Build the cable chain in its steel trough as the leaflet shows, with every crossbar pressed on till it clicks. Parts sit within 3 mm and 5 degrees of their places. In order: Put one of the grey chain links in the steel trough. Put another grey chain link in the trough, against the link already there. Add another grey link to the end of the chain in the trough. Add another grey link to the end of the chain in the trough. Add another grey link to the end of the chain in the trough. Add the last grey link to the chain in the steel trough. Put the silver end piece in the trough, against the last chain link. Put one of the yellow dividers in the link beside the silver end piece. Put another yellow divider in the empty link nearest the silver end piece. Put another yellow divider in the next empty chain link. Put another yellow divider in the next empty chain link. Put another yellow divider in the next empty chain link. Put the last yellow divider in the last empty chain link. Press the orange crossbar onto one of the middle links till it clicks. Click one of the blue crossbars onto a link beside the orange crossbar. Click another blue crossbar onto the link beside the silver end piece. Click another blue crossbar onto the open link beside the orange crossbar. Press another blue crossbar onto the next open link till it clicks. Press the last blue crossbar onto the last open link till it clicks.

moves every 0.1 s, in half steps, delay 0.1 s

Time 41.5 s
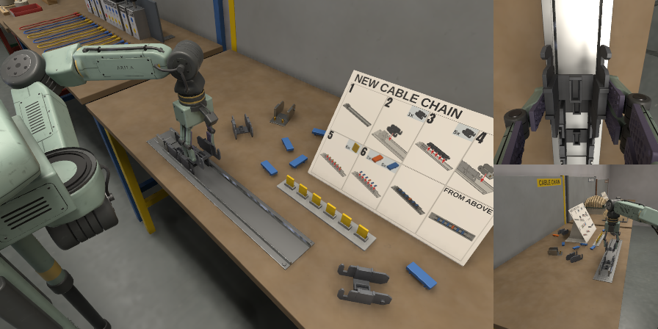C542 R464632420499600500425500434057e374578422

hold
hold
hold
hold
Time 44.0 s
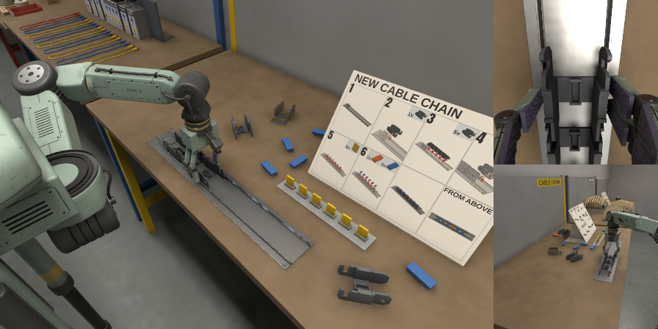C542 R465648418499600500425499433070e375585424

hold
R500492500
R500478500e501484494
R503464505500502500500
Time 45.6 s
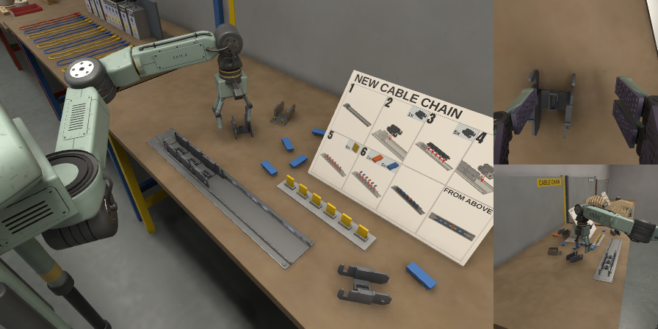C542 R487637465499600499404499474080e403590435

R522502548502512500500e534500504
R512500526504508499500
R505498511
hold
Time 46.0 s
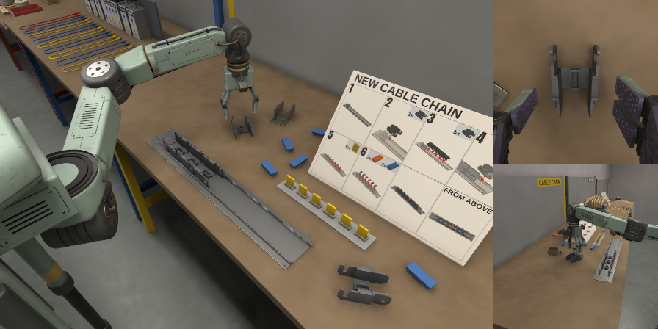C542 R490637472500600500402500480080e409590436

hold
hold
R500514500500500500492
R500528500
R500540500
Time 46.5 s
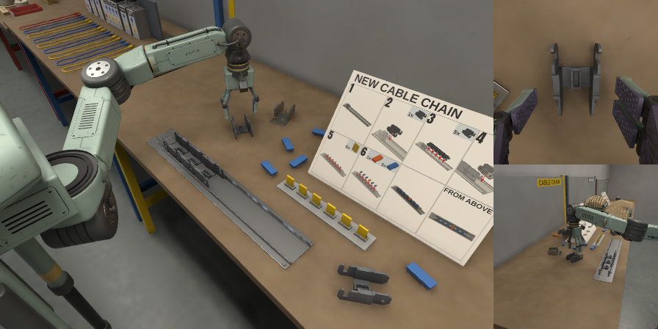C542 R490639472500600500402500480076e408591436

R500542500
R498534500
R500524500
R500514498
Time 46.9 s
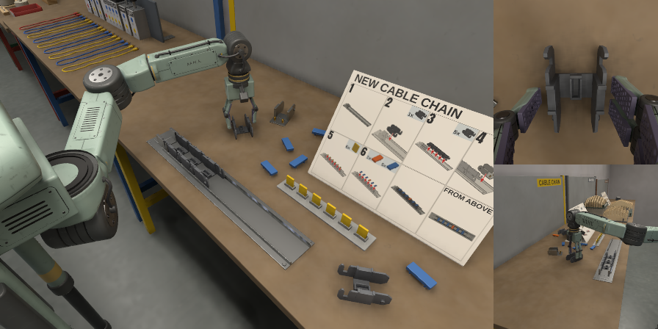C542 R490647473500600500402500480072e407595437

hold
hold
R500498502500498500460
R500498502500498500460
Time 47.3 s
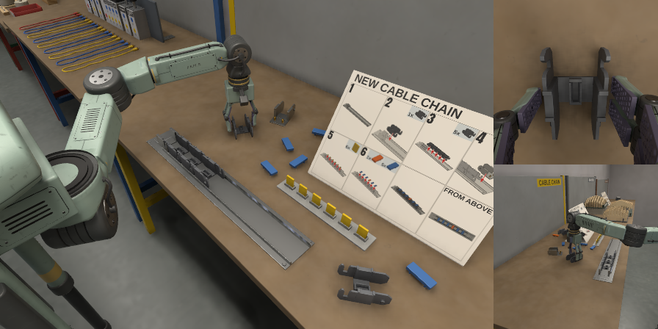C542 R490648472500600500402500480072e407596437

R500500500500500500460
R500500500500500500460
R500500500500500500460
R500500500500500500490
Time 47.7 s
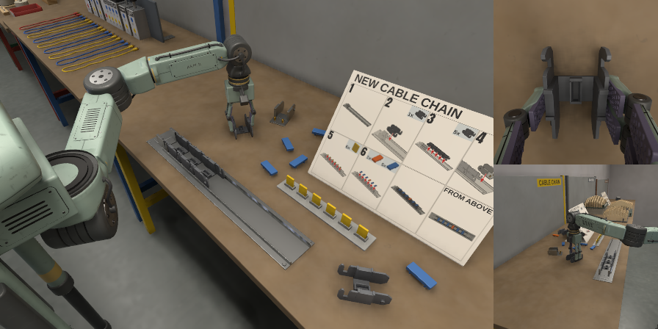C542 R490648472500600500402500479057e407596437

R500496500500500500490
R500482500500500500490e499484496
R500462500
R500444498
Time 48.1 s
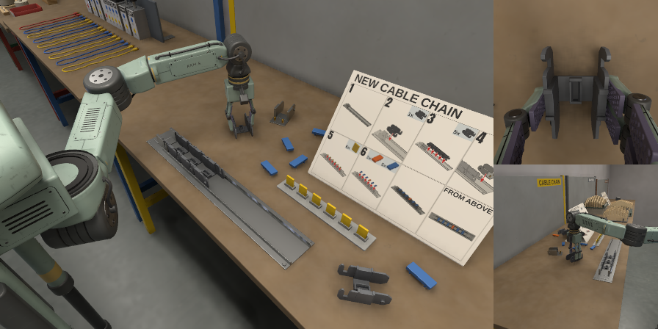C542 R490645473500600500402500479057e407593436

R500438492
R495448470500494500500
R489462445500488500500e472472488
R482478418500482500500e457474486
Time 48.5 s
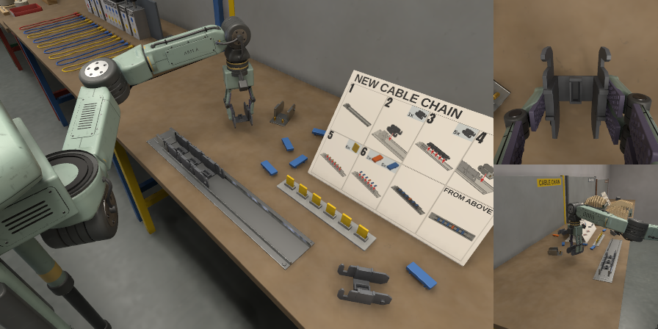C542 R489634468500600501403500476057e405587434

R480490402498478500500e455480486
R479498396498476500500e457484486
R478500394498476500500e461482485
R478500392498476500500e465480484
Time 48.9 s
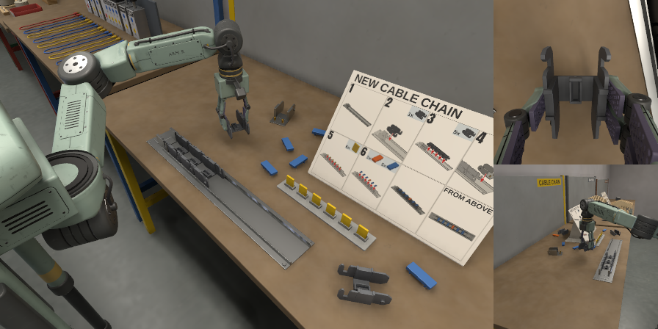C542 R484632447500600502408501460057e395583431

R478500394496478501500e471480484
R478502392496476499500e475478483
R480502392498476499500e480482486
R481504398498478500500e492506500
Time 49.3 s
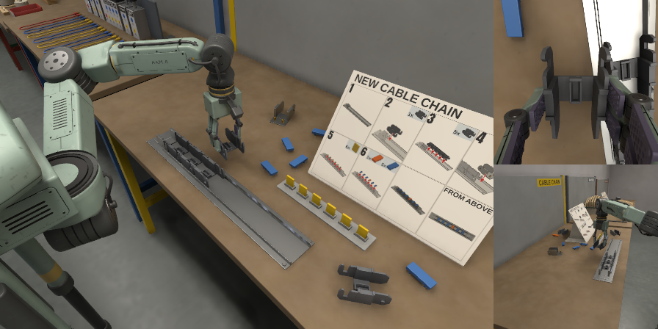C542 R480632423500600501417501444057e389578427

R483508412498480500500e499514504
R487514437498486500500
R491516461498492500500
R498512482
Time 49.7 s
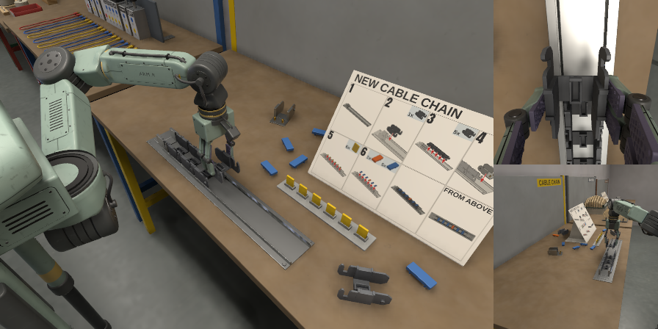C542 R476634407500600501424501434057e389579428

hold
hold
hold
R501506498
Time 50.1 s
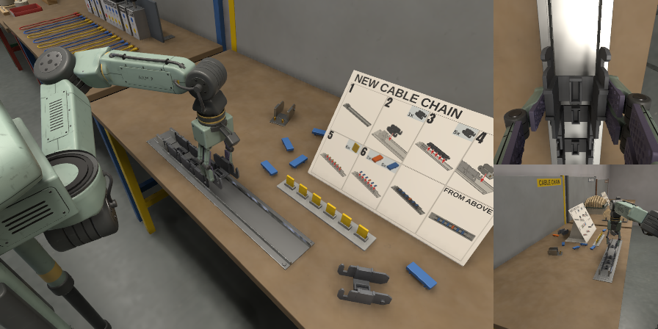C542 R476635405500600501425500434057e389579428

R503514497500498500500
R501518498
R500518498
R500524500
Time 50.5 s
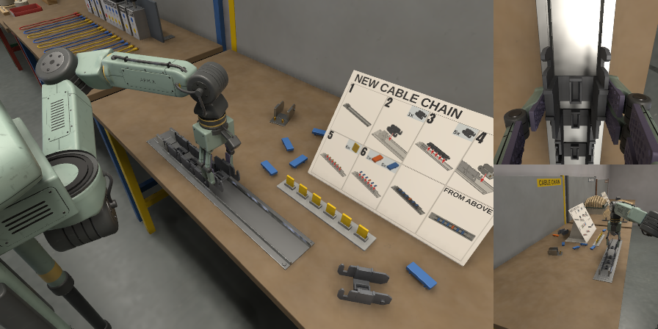C542 R476638405499600501426500433057e390581429

R500530502
R500532500
R502530500
R502522500
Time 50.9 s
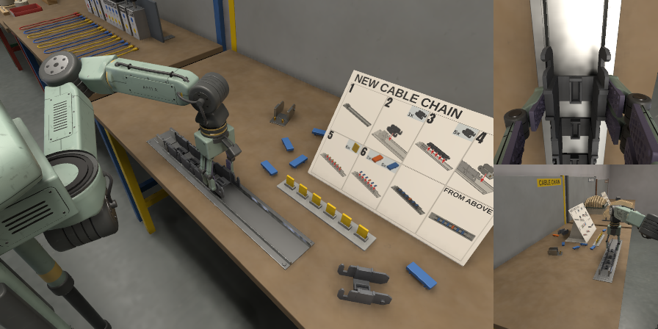C542 R477645405499600500426500433057e390584430

R500514500
R498508500
hold
hold
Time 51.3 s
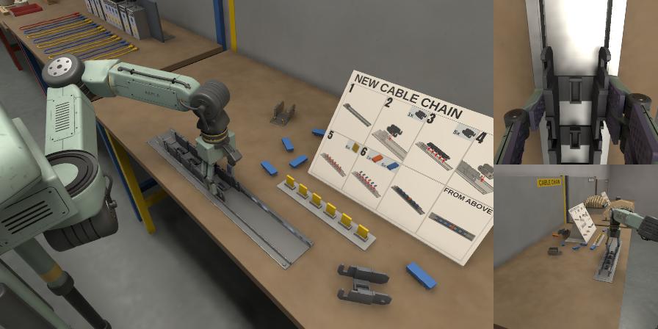C542 R477647405500600500426500433057e390584430

R500504500500500500513
hold
hold
hold
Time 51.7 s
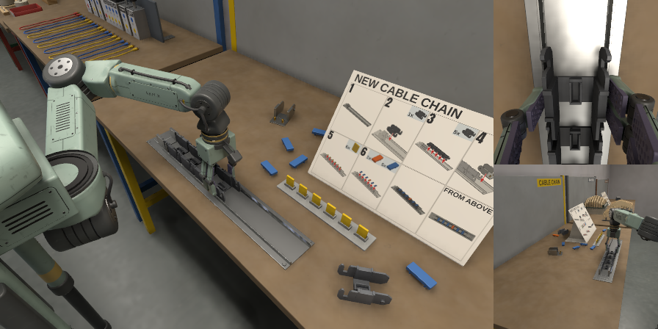C542 R477648405499600500425500433068e391585430

hold
hold
R500494500
R500484500
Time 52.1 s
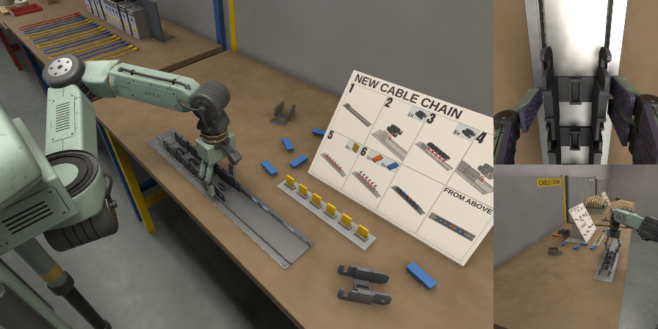C542 R477647405500600500426500433070e390584430

R500472500
R500460500
R500458500500500500510
R500466500e496482493
